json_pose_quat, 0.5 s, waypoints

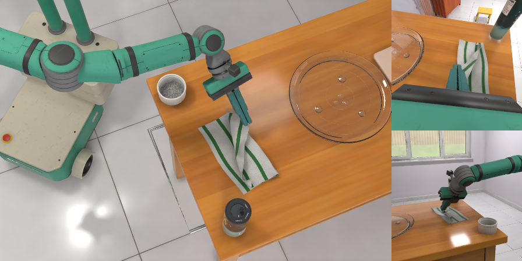R -109 896 69, 34 60 -73, 80 -59 -11, 2. Camera 514 1007 1504, -35 -15 -93, -39 92 0
{"arm": {"position": [-0.109, 0.896, 0.069], "rotation": [0.211, -0.839, -0.399, -0.303], "gripper": 0.002}}

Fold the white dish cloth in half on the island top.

{"arm": {"position": [-0.092, 0.869, 0.086], "rotation": [0.174, -0.882, -0.294, -0.326], "gripper": 0.000}}
